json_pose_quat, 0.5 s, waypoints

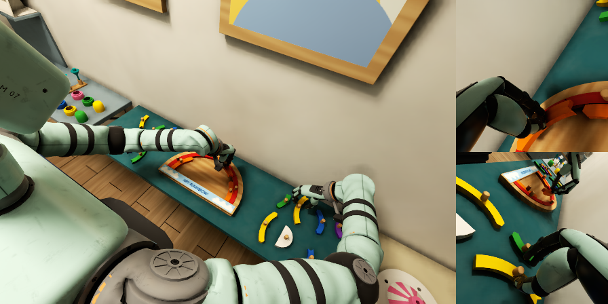R 531 -374 43, 0 0 -100, 9 100 0, 27, tips 13 20 105, 20 59 106, 5 59 105. L 508 -75 68, 0 0 -100, -96 26 0, 3, tips 13 -30 105, 20 -44 106, 5 -47 105. Base. Camera 70 -300 707, 58 29 -76, 53 -85 8
{"right": {"position": [0.531, -0.374, 0.043], "rotation": [0.000, 0.044, 0.999, 0.000], "gripper": 0.027, "thumb": [0.013, 0.020, 0.105], "index": [0.020, 0.059, 0.106], "middle": [0.005, 0.059, 0.105]}, "left": {"position": [0.508, -0.075, 0.068], "rotation": [0.001, 0.606, -0.795, 0.000], "gripper": 0.003, "thumb": [0.013, -0.030, 0.105], "index": [0.020, -0.044, 0.106], "middle": [0.005, -0.047, 0.105]}, "base": [0.000, 0.000, 0.000]}

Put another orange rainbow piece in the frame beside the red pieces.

{"right": {"rotation": [0.000, 0.043, 0.999, 0.000], "index": [0.019, 0.059, 0.106], "middle": [0.005, 0.058, 0.105]}, "left": {"position": [0.509, -0.080, 0.056], "rotation": [0.011, 0.561, -0.828, 0.025], "gripper": 0.000, "thumb": [0.013, -0.037, 0.102], "index": [0.019, -0.040, 0.105], "middle": [0.005, -0.043, 0.103]}}
